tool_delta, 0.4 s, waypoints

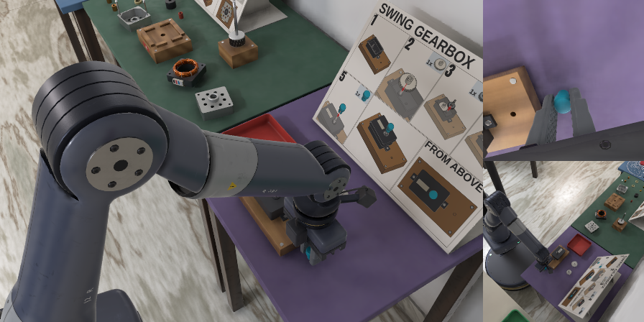R 77 715 410, 0 100 0, 49 0 -87, 18. Camera 1564, -5 75 66, 100 7 0

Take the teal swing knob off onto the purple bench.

R500500502500499501482
